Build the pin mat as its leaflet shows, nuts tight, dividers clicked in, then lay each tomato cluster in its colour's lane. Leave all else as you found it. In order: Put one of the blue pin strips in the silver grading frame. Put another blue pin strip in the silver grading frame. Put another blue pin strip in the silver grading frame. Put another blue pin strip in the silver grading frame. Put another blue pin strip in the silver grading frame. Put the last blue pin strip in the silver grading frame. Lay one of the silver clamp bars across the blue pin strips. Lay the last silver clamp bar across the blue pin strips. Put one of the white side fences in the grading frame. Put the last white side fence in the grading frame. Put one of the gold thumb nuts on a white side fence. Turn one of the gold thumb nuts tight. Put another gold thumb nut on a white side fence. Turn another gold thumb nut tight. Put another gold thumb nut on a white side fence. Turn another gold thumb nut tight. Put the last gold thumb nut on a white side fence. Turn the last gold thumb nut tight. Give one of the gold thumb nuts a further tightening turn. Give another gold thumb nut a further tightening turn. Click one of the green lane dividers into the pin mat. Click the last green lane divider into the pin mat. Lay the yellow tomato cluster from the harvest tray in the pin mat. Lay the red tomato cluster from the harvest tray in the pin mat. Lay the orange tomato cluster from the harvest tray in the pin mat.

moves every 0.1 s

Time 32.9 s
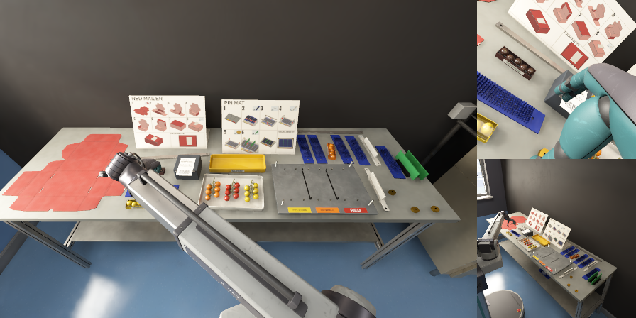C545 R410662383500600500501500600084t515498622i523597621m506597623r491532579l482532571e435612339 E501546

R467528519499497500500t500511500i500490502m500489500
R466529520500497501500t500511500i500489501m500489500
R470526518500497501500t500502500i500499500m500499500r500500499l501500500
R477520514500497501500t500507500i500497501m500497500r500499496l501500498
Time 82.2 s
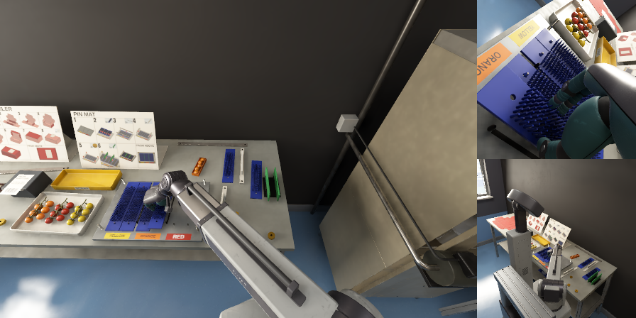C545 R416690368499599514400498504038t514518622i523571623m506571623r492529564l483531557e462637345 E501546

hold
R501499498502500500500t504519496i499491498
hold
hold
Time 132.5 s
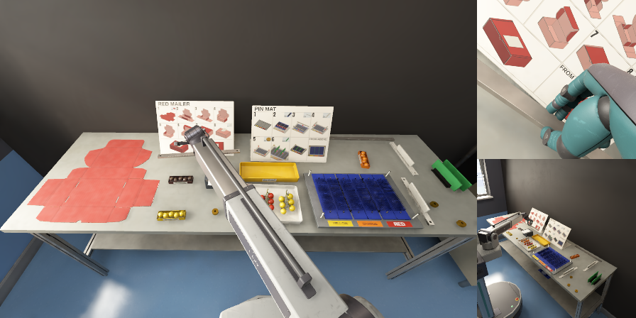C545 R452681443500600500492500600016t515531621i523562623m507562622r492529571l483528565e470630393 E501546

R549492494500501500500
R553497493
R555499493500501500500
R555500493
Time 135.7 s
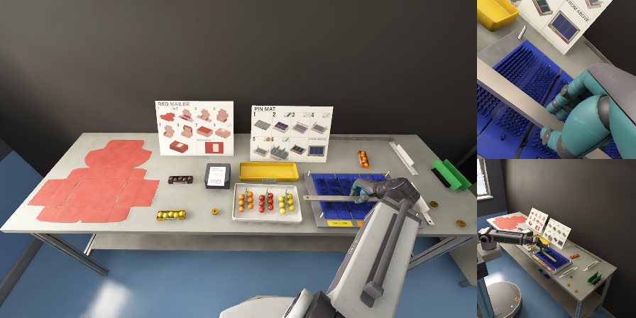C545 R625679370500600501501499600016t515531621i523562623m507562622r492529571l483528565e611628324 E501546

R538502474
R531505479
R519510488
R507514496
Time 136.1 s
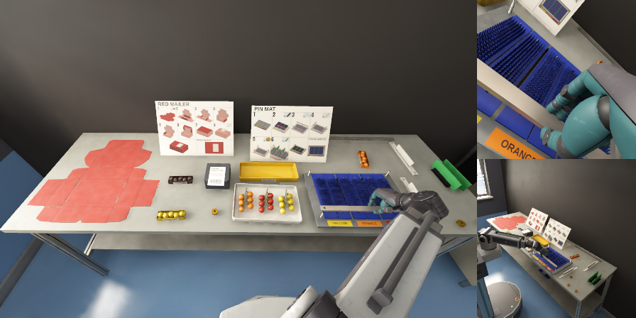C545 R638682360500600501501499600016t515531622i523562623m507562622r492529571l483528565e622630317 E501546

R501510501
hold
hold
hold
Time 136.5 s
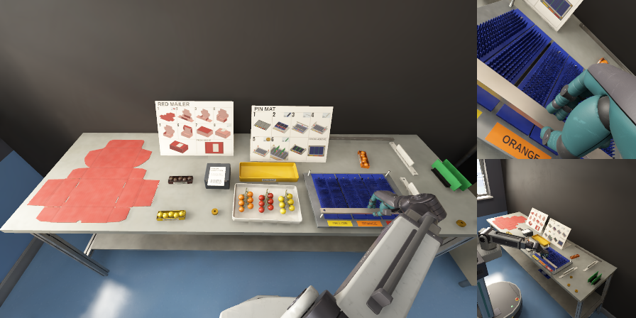C545 R639685360500600500501500600016t515531622i523562623m507562622r492529571l483528565e622632317 E501546

hold
hold
hold
R498500501
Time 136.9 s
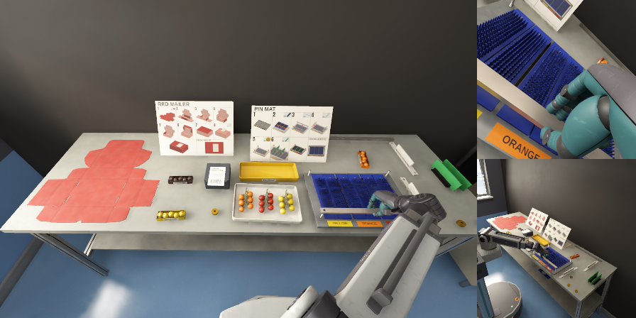C545 R639685360500600500501500600016t515531622i523562623m507562622r492529571l483528565e622632317 E501546

hold
hold
hold
R500500500500500501500
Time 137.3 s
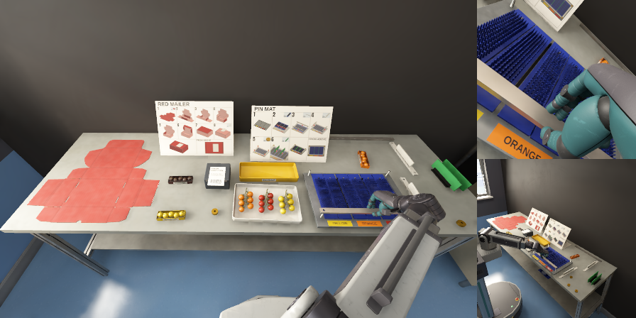C545 R638685360500600500501500600016t515531622i523562623m507562622r492529571l483528565e622632317 E501546

R501501498500499502500
hold
hold
hold
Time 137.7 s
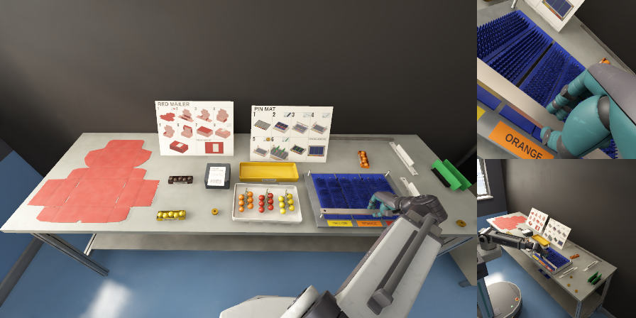C545 R639685359499600500501500600016t515531622i523562623m507562622r492529571l483528565e623633316 E501546

hold
hold
hold
hold
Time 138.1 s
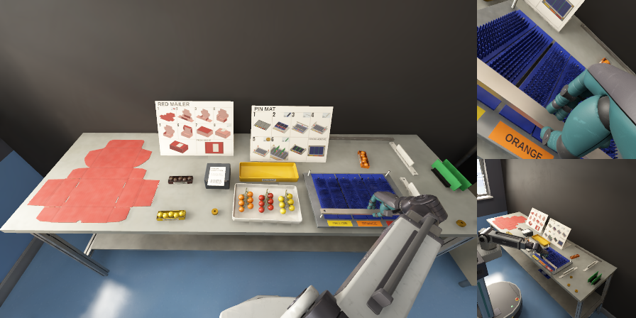C545 R639685359499600500501500600016t515531622i523562623m507562622r492529571l483528565e623633316 E501546

R500501501499500500500
R500503501
R500503502
R500502502
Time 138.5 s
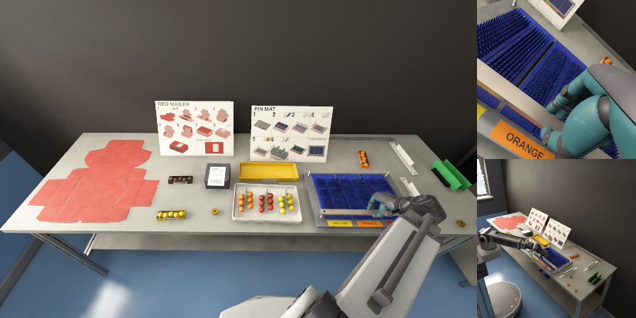C545 R639687359499600500501500600016t515531622i523562623m507562622r492529571l483528565e623633317 E501546

R500502502
hold
R500501501
R500501499
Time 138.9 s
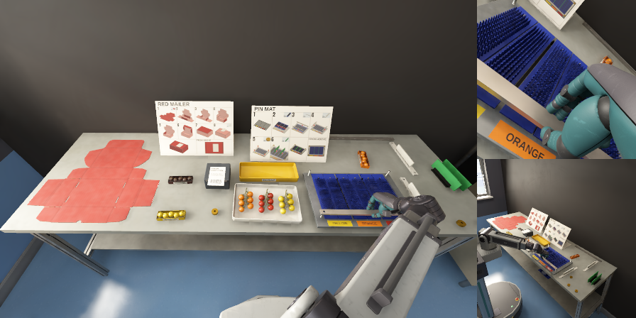C545 R639687359499600500501500600016t515531622i523562623m507562622r492529571l483528565e623634317 E501546

R500501500
R499501502
R499502502
R500502501
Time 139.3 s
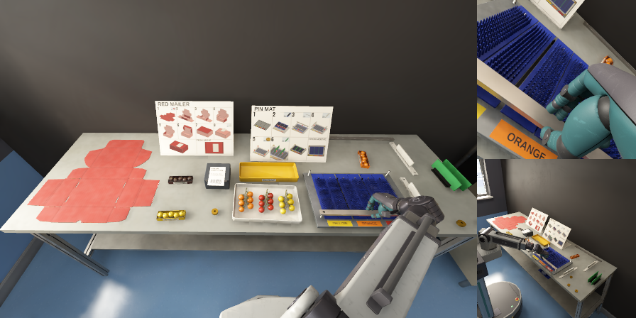C545 R639688359499600500501500600016t515531622i523562623m507562622r492529571l483528565e623635317 E501546

R500501500
hold
hold
hold
hold
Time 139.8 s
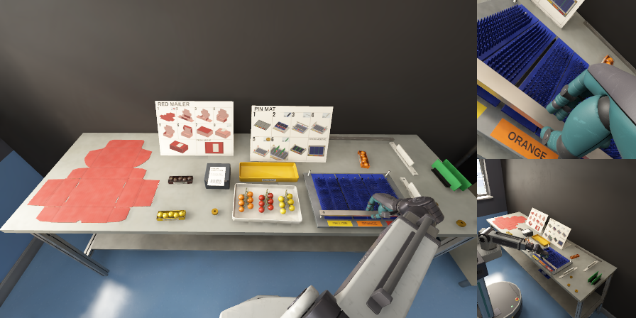C545 R639689359499600500501500600016t515531621i523562623m507562622r492529571l483528565e623635317 E501546

R500503501
R500508501
R500510501
R500509501
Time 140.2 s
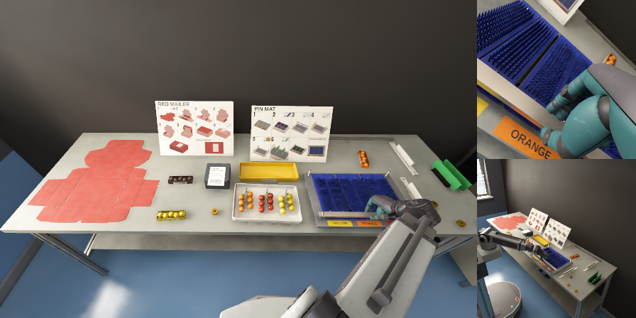C545 R639692359499600500501500600016t515531622i523562623m507562622r492529571l483528565e623638317 E501546

R499509501
R499508501
R500505501
hold
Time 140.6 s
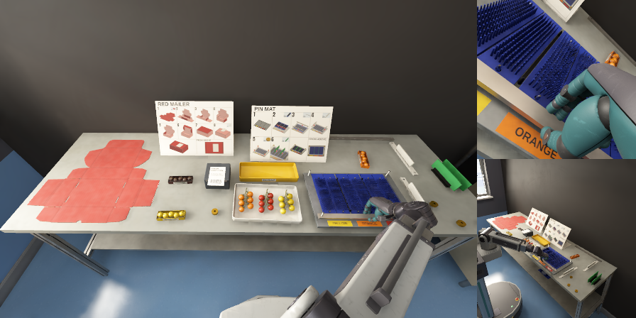C545 R639696359499600500501500600016t516531622i523562623m507562622r492529571l483528565e623641317 E501546

hold
hold
Rt501515495i499492498m499491496r500500498l500500502
R500500500t501500500i500501500m500499500r500500499l500500499
Rt500499500m500501500r500500501l501500500
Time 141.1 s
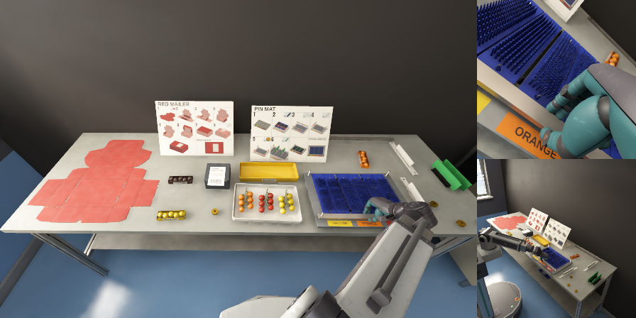C545 R639695359499600500501500600019t516529622i523563623m507563623r492529571l482528565e624641317 E501546

Rr500500501l501500500
R499500500t500500499i499500500m500501500
Rt500499500i500501500
Rt500496500i500504500m500503500r500500499l500500499
R500500501m500504499l500500499
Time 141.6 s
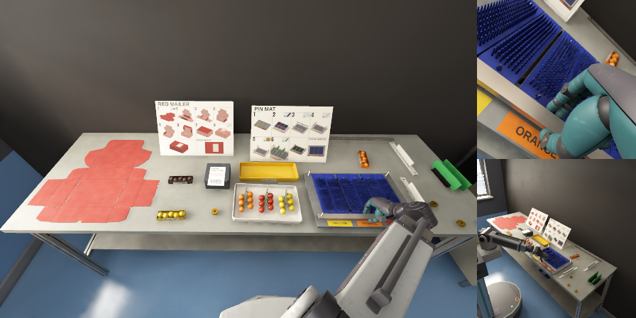C545 R639695359499600500501500600024t516527622i523567623m507565623r492529572l482528565e623641317 E501546

Rl500501500
Ri500499500l500500501
hold
R500500501
Rm501502501l501500500
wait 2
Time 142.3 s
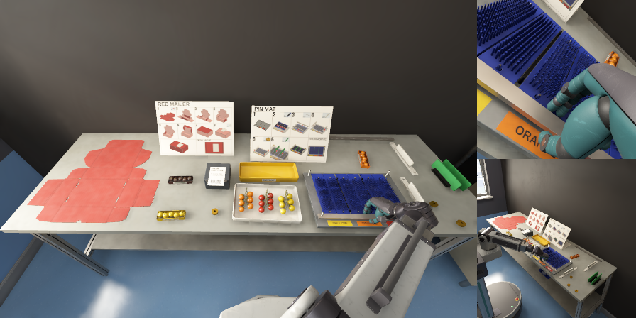C545 R639695359499600500501500600027t516525622i523566623m507568622r492529571l482528565e623640317 E501546

R500491501t500497500i500505500m500506501r499501503l501502501
R500481501m499507501l500501501
R499473501t500498500i501504500m499503500r499501503l500503504
R499470501i501502500r500501503
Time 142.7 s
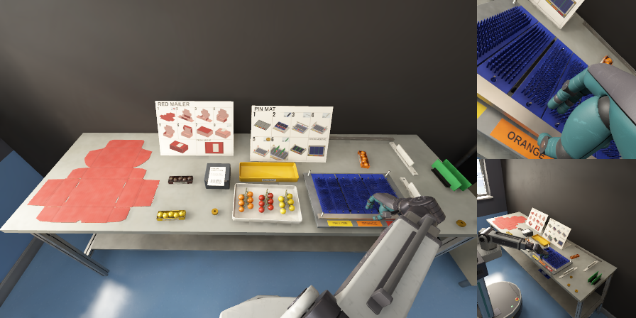C545 R639686359499600500501500600035t515522622i523571623m507573623r492530575l482530567e623634317 E501546

R500474501r500501503
R500481502m500499500
R500491502t500501500r499501501l501501501
R500498501
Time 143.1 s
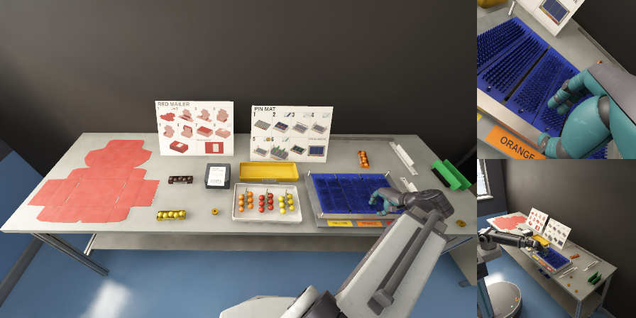C545 R639679359499600500501500600034t515523622i524572623m507572623r491531578l482531569e623627317 E501546

Rl500501501
R500500501l500501501
hold
B500497500
B501491500
B503484500
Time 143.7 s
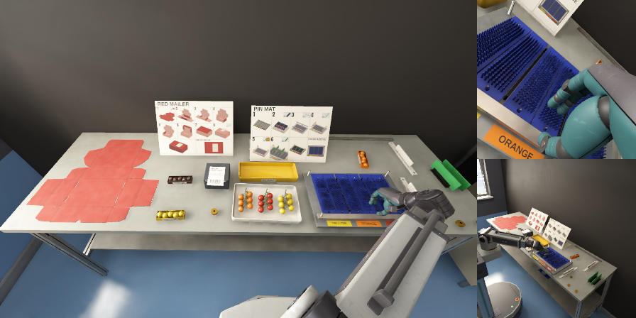C545 R639679359499600500501500600034t516523622i524572623m507572623r491532578l482532570e625627317 E501546

B504477500
B505470500
B505464500
B506459500
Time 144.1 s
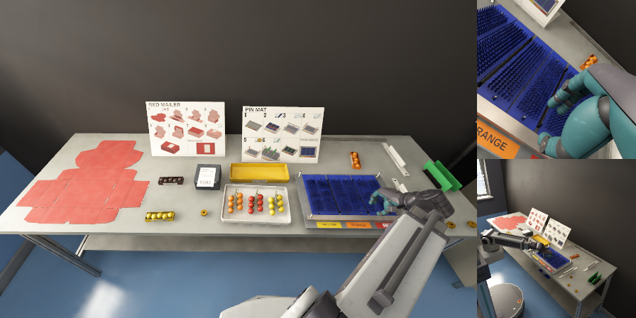C545 R639679359499600500501500600034t516523622i524572623m507572623r491532578l482532570e624627317 E501546

B507453500
B508448500
B509443500
B510439500
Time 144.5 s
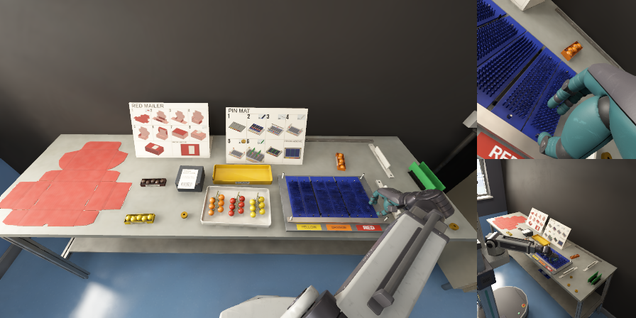C545 R639679359499600500501500600034t516523622i524572623m507572623r491532578l482532570e627627317 E501546

B510436501
B510434501
B510432500
B510430500
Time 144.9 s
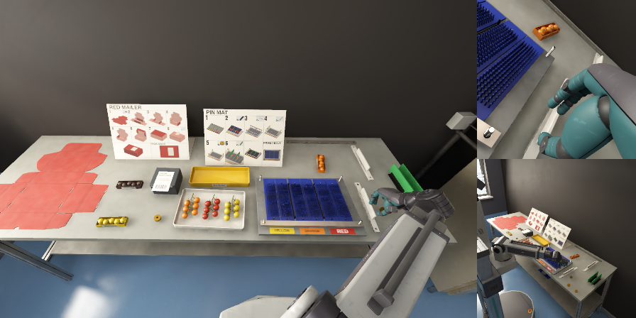C545 R639679359499600500501500600034t516523622i524572623m507572623r491532578l482532570e627627317 E501546

B511429500
B511429500
B511430500
B511432500
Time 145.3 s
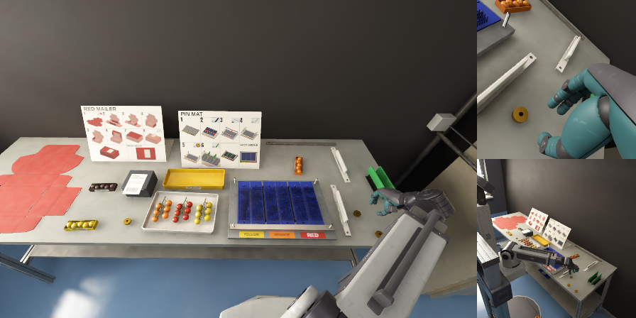C545 R639679359499600500501500600034t516523622i524572623m507572623r491532578l482532570e623627317 E501546

B510433500
B510436500
B509439501
B509443501
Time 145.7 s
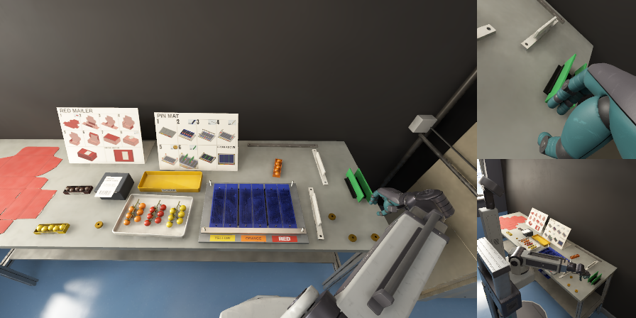C545 R639679359499600500501500600034t516523622i524572623m507572623r491532578l482532570e623627316 E501546

B508448500
B507453500
B506458500
B506463500
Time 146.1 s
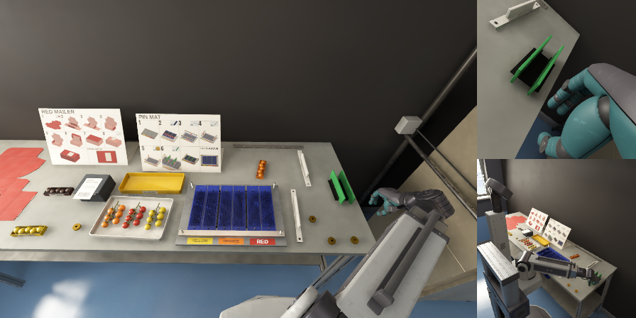C545 R639679359499600500501500600034t516523622i524572623m507572623r491532578l482532570e623627317 E501546

B505469500
B504476500
B502483500
B501490500
